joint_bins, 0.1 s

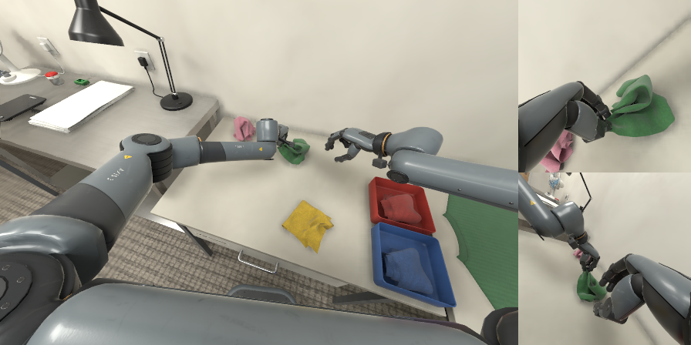R joints 58 93 -78 124 65 -10 32, 571 -204 990, 19 30 -94, 79 52 33, 31, tips 17 24 123, 26 71 124, 6 71 125, -13 40 67. L joints 69 28 -86 71 30 -40 72, 719 -28 876, 18 -5 -98, -94 30 -18, 0, tips 17 -41 122, 24 -57 124, 6 -57 124, -13 -52 121. Torso joints 672. Base. Head 6 52. Camera 124 8 1419, 61 6 -79, 10 -99 0

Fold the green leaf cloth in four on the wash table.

139 129 120 127 163 129 107 82 128 128 128 128 128 128 128 128 128 128 128 128 130 135 130 139 125 125 131 0 128 128 128 128 128 128 128 128 128 128 128 128 129 128 128 128 128 128
